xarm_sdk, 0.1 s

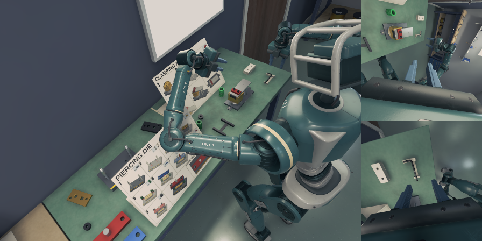R 445 -323 961, 0 -1 -100, -97 -26 0, 50. L 437 79 1178, 0 -82 -58, 0 -58 82, 24. Base. Camera -170 618 1814, 57 -28 -77, -56 -82 -12
right.set_servo_cartesian([445.4, -322.6, 961.2, 179.8, -0.3, -75.1])
right.set_gripper_position(390)
left.set_servo_cartesian([436.8, 79.5, 1178.4, 125.3, -0.2, -0.1])
left.set_gripper_position(188)
base.move(0.0, 0.0, 0.0)

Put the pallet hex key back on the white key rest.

finish()
